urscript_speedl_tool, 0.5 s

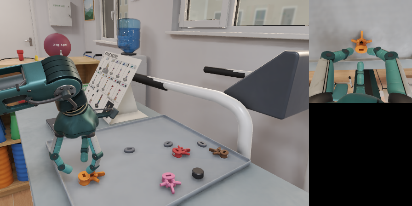R -171 314 453, 0 100 1, 4 1 -100, 41, tips 0 -29 152, 25 14 152, -25 14 152. Base. Camera 1231, 1 31 95, 100 -4 0

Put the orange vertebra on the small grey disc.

speedl(in_tool([0.002, 0.002, 0.012, -0.02, -0.01, 0.02]), a=5)
rq_move(176)
set_thumb([0.000, -0.004, 0.000])
set_index([0.004, 0.001, 0.000])
set_middle([-0.004, 0.001, 0.000])
set_base([0.000, 0.000, 0.000])
